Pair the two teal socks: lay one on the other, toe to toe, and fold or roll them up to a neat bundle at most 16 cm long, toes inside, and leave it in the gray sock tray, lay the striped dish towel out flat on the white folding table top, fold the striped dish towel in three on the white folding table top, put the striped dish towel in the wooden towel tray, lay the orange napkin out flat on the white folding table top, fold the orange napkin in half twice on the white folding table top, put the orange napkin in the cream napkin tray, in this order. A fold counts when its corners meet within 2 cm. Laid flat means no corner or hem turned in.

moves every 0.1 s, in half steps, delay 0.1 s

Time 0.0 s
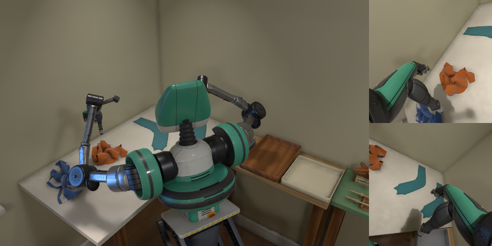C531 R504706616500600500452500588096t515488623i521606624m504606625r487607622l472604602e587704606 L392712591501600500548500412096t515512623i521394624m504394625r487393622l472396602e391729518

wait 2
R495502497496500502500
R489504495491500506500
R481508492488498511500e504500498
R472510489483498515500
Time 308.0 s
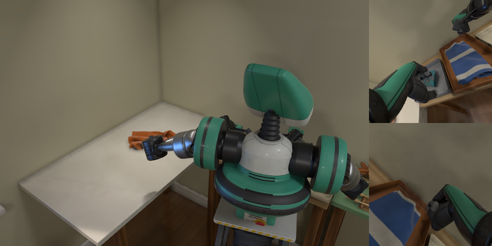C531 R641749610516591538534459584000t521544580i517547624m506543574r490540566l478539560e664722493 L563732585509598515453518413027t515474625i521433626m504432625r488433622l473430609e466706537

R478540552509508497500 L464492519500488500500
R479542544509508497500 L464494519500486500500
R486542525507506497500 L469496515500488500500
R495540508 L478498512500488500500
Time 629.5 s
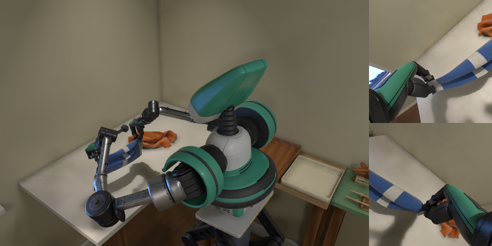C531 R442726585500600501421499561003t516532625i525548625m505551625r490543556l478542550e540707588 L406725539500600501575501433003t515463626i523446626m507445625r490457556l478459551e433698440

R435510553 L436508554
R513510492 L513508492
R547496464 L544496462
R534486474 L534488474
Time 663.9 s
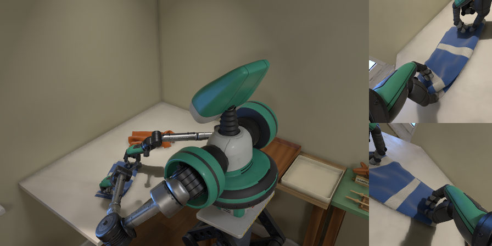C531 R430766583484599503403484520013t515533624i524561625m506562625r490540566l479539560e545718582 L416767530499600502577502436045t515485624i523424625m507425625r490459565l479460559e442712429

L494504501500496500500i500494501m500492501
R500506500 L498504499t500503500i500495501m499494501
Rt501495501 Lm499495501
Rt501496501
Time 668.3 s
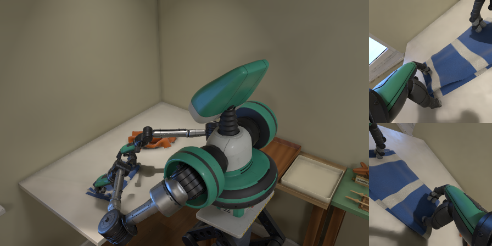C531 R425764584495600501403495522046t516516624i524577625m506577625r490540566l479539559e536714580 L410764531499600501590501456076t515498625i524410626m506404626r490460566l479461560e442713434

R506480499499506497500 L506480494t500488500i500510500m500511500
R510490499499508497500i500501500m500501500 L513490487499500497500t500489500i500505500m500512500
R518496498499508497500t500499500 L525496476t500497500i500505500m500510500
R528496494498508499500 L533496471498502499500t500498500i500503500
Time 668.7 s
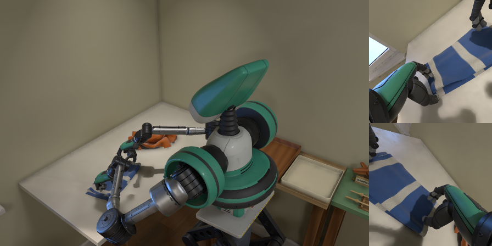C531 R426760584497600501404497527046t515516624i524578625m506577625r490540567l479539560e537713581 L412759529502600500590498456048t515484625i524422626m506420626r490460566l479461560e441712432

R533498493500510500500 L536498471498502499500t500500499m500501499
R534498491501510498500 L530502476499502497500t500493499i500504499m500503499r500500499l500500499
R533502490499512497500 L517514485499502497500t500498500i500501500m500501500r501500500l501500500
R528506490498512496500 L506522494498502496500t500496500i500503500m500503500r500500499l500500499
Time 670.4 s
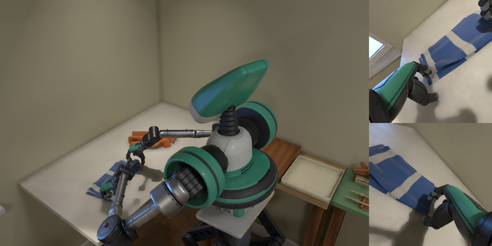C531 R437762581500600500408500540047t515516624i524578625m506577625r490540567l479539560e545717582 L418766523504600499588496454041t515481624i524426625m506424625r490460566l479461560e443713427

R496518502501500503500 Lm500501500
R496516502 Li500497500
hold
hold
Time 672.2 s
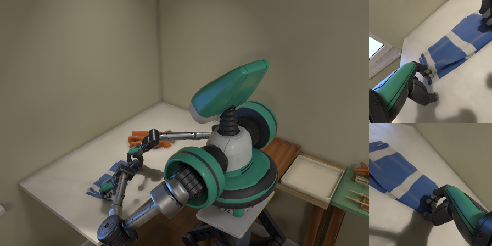C531 R436766582499600501409499541020t515528624i524564625m506562625r490540567l479539560e544718581 L418766524504600499588496453041t515481624i524425625m506425625r490460566l479461560e443713427

Rt500505500i500495500m500495500
Rt500505500i500495500m500495500
Rt500505500i500495500m500495500
Rt500505500i500495500m500495500
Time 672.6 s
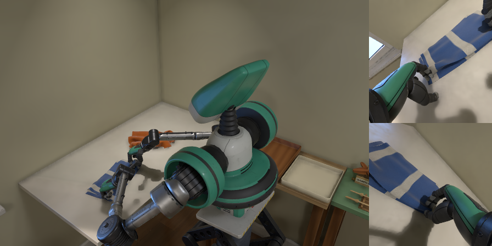C531 R436766582499600501409499541008t515534625i524558625m506556625r490540567l479539560e544718581 L418766524504600499588496453041t515481624i524425625m506425625r490460566l479461560e443713427

Rt500506500i500495500m500494500
Rt500506499i500494499m500494499
Rt500507499i500494499m500494499
Rt500506500i499494499
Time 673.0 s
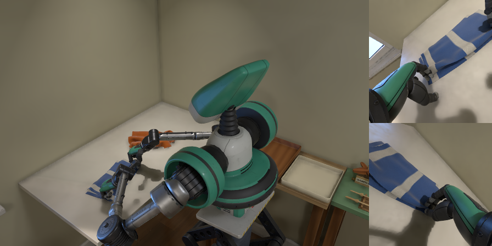C531 R436765582499600501409499541000t515537625i524553626m506552626r490540567l479539560e544718581 L418766523504600499588496453041t515481624i524425625m506425625r490460566l479461560e443713427

Rt500507498i499497499m499496498r500500499l500500499
Rt500513496i498494498m499493496r500500497l500500498
Rt501518494i497492497m499490495l501500497
Rr500500497
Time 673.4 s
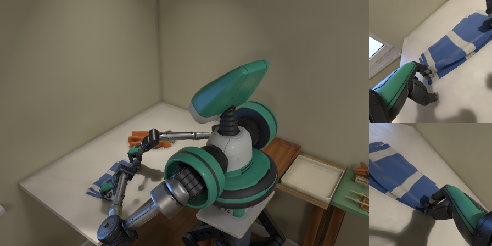C531 R436765582499600501409499541000t515537626i525552626m506551627r490540566l478539559e544718581 L418766523504600499588496453041t515481624i524425625m506425625r490460566l479461560e443713427

Rr500500497l501501497
Rr500500497
Rr500500497l500500498 Li500499500
Rr500500497l500500498
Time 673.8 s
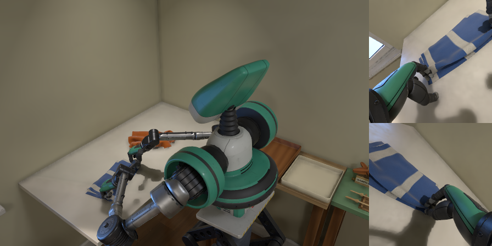C531 R436765582499600501409499541000t516537626i524552626m508550627r490540560l479540555e544718581 L418766523504600499588496453041t515481624i524425625m506425625r490460566l479461560e443713427

Rl500500498
R500498500r500501497l500501498 Li500499501
R499488502l500501498
R494478501r500501498l500501498
R490472501r500501499
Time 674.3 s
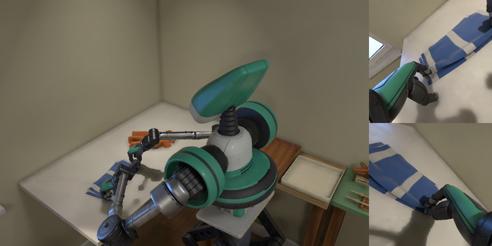C531 R436763582499600501409499541000t516537626i524552626m508550627r490541557l478541552e544718582 L418766524504600499588496453041t515481624i524425626m506425625r490460566l479461560e443713427

R484474502r500501499l500501499
R477476506
R471480508r499501499 Li500498500
R468486508r499501499
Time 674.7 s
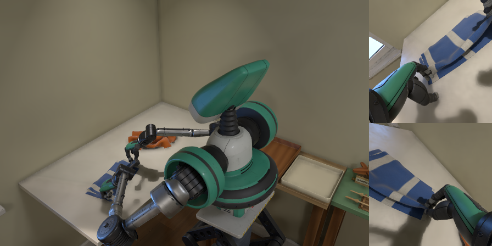C531 R431758583499600501409499541000t516537626i524552626m508550627r490542556l478542551e539715581 L418766524504600499588496453041t515481624i524425626m506425625r490460566l479461560e443713427

R470490509e472482496
R475494510 Li501498500
R483496508r500501500
R492500502
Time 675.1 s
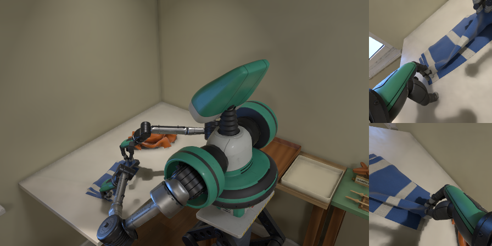C531 R426757585499600501409499540000t515537626i524552626m508550627r490542556l478542551e535713580 L418766524504600499588496453041t515481624i524425626m506425625r490460566l479461560e443712427

R497500501
hold
hold
Li500498500
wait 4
Li500498500
hold
hold
hold
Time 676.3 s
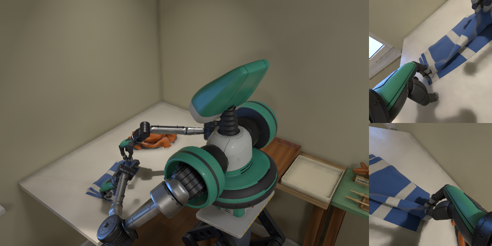C531 R426757585499600501409499541000t515537626i524552626m508550627r490543556l478542551e534712580 L418766524504600499588496453041t515481624i524425625m506425625r490460566l479461560e443712427

hold
hold
hold
hold
Li500498501
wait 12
Li501498500
hold
hold
hold
hold
hold
Li500498500
hold
hold
hold
hold
hold
hold
hold
hold
hold
hold
hold
Li500499501
hold
hold
hold
Li500498500
hold
hold
hold
hold
hold
hold
Li500498500
hold
hold
R488500504
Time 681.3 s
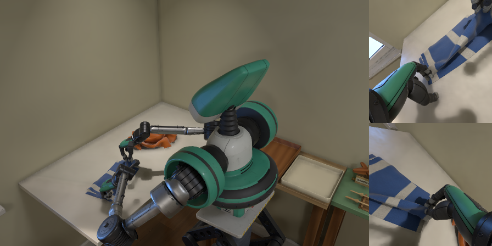C531 R426757585499600501409499541000t515537626i524552626m508550627r490543556l478542551e534712580 L418766524504600499588496453041t515481624i523425625m506425625r490460566l479461560e443712427

R476500508500498500500
R465498510502496501500
R458500513502496501500
R456504512500496500500
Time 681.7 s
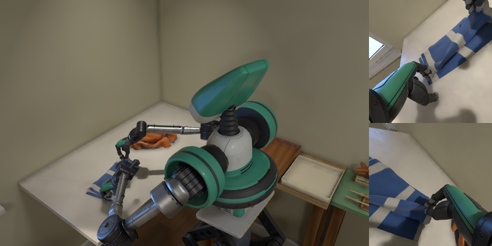C531 R420757587498600501408498539000t515537626i524552626m508550627r490543556l478542551e530711578 L418766524504600499588496453041t515481624i523425625m506425625r490460566l479461560e443712427

R457508511501496503500
R463514509501496503500
R468520508501496503500 Li501499500
R474520507
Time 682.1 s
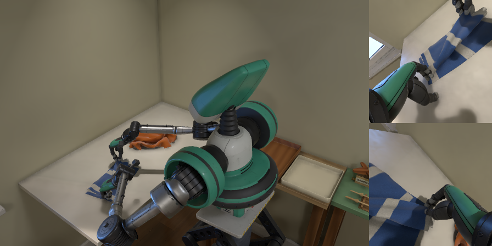C531 R411759589498600500407498536000t515537626i524552626m508550627r490543556l478542551e520706572 L418766524504600499588496453041t515481624i524425625m506425625r490460566l479461560e443712427

R482514505503498502500
R492508502502498501500
hold
hold
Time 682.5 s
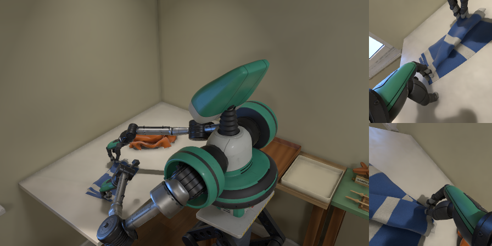C531 R408762589497600501406497534000t515537626i524552626m508550627r490543556l478542551e516704568 L418766523504600499588496454041t515481624i524425625m506425625r490460566l479461560e443712427

hold
R499488502m498492495 Li499499500
R499474502t500509496i499499499m499500497r500499502l500499501
R504458500t500493498i500513500m500514499r500497504l501499502 Li499499501
R512452496499502497500t500482499i501520500m500522499r500499506l501498507
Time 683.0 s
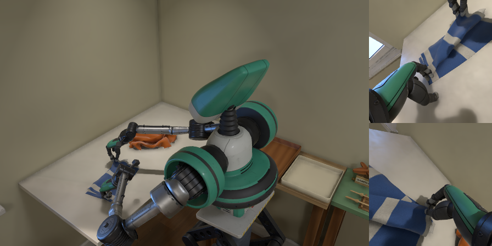C531 R408759589497600501406497534000t515537626i524552626m507551626r490543556l478542551e516703569 L418766524504600499588496453041t515481624i524424625m506425625r490460566l479461560e443712427

R522466493499504497500t499479500i500522500m499521500r500499505l501499505
R526486489t500486500i499514499m499514500l500499503
R535500487499502497500m499505500r500500502l500500502
R542502482t500499500r500500502e541520529
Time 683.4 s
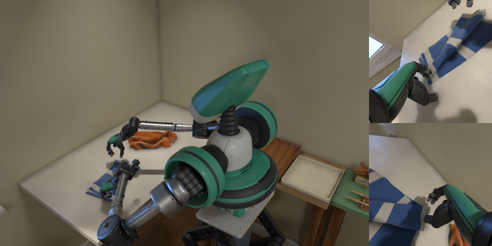C531 R412752588498600502407497536040t515519625i524574626m507574625r490541563l479540557e521705574 L418766524504600499588496453041t515481624i523425626m506425625r490460566l479461560e443712427

R550500478498502499500r500500502l500500502
R555502478r500500502 Li501500500
R555500481499502497500
R554500480498502496500r500499501
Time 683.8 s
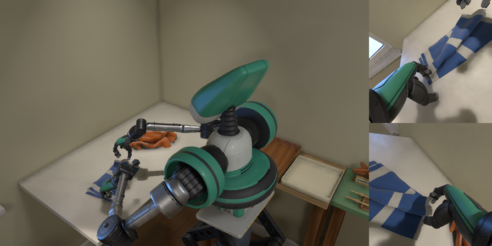C531 R423752584498600501407498538042t515518625i523576625m506575625r490541565l478540559e531710580 L418766524504600499588496453041t515481624i523425626m506425625r490460566l479461560e443713427

R549504484498502496500
R544512488498502496500
R538520489498502496500
R533524490498502496500 Li499499499
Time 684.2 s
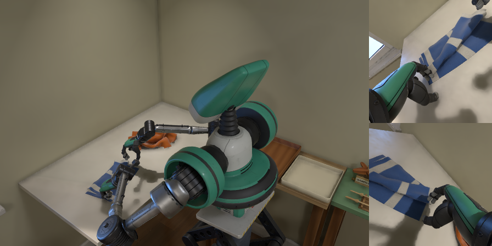C531 R435754580501600500408500539042t515518625i523576625m506575625r490540566l478540559e542715583 L418766523504600499588496454041t515481624i524425626m506425625r490460566l479461560e443713427

R526524493498502496500
R517518496
R508510498499500497500
hold
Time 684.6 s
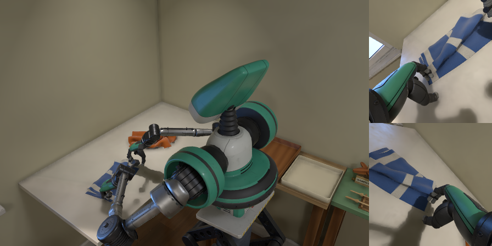C531 R439758579502600499409502540042t515518625i523576625m506575625r490540566l478540559e545716583 L418766524504600499588496453041t515481624i523424625m506425625r490460566l479461560e443713427

hold
R503512499 Li500500501
R506526499
R506534499 Lm500499501
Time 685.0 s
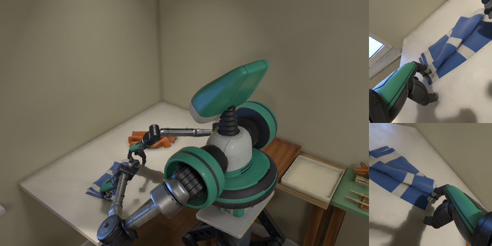C531 R440760579503600499409503540042t515518625i523576625m506575625r490540566l478540559e545717583 L418766523504600498588496453041t515481624i523424625m506425625r490460566l479461560e443713427

R501532498
R500520500 Li501500500
hold
hold
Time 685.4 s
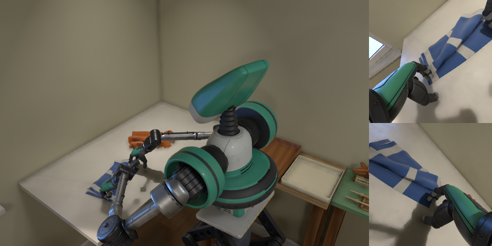C531 R440766579503600499409503540042t515518625i523576625m506575625r490540566l478540559e546719582 L418766524504600499588496454041t515481624i524425625m506425626r490460566l479461560e443713427

Lm500500499
hold
R500502500
hold
R500502500 Li499500500
R500502500
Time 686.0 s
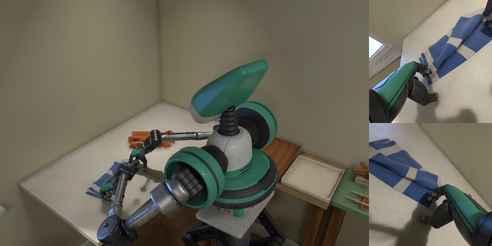C531 R440766579503600499409503540042t515518625i523576625m506575625r490540566l478540559e546719582 L418766523504600499588496454041t515481624i524425625m506425625r490460566l479461560e443713427

R500504500 L501504498
hold
hold
R500502500 L500502500
hold
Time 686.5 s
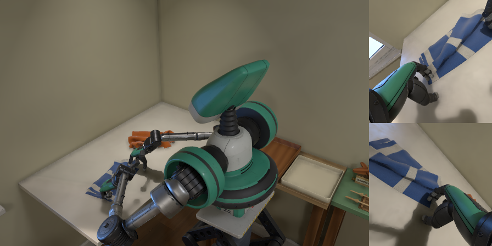C531 R440767579503600499409503540042t515518625i523576625m506575625r490540566l478540559e546719582 L418766524504600499588496453041t515481624i523425625m506425625r490460566l479461560e443713427

Lm500500501
R501502498498502499500i501499501 L501502498
R507502497m500501500 L503502495
R513502494498502499500 L507502493500502500500i501500501
R517504492i500499500 L510502492
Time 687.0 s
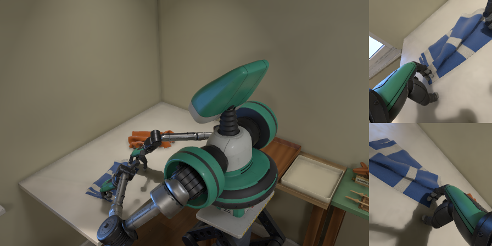C531 R442766578503600498409503541043t515518625i524576626m506576625r490540566l478540559e547719582 L419766523504600499588496453042t515481624i524424626m506425625r490460566l479461560e443712426

R518504490498502499500 L511502490500502500500
R520504487 L513504492i500502500
R523502486499502497500m500499500 L513502492498504499500
R525502487499504497500i500498499 L515502491i499503499
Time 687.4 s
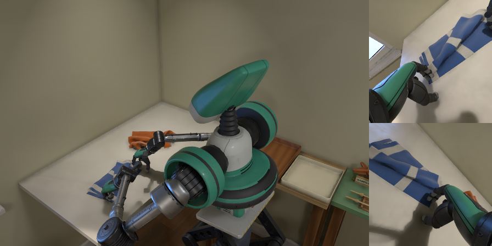C531 R446766576503600498410504543043t515518625i524576626m506576625r490540566l478540559e551720582 L421766521503600499587497451042t515481624i524424626m506425626r490460566l479461560e443712424

R526502486 L517504489498504499500
R527502484500502500500 L517502489
R527502484500504500500 L518502488500504500500
R529502485 L518502488500504500500
